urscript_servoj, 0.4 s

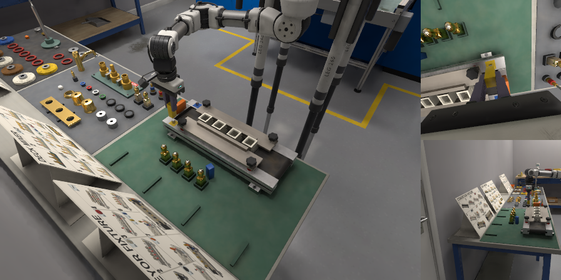R joints 84 84 -85 111 86 -96 27, 650 -225 145, 0 0 -100, -1 -100 0, 21. Torso joints 685. Base. Camera 1120 323 715, -54 -42 -73, -61 79 0
servoj([1.4630, 1.4691, -1.4854, 1.9322, 1.5061, -1.6842, 0.4718])
rq_move(207)
set_torso([0.685])
set_base([0.000, 0.000, 0.0000])

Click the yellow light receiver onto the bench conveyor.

servoj([1.4637, 1.4563, -1.5004, 1.9327, 1.4879, -1.6754, 0.4691])
rq_move(254)
set_base([0.000, 0.000, -0.0001])
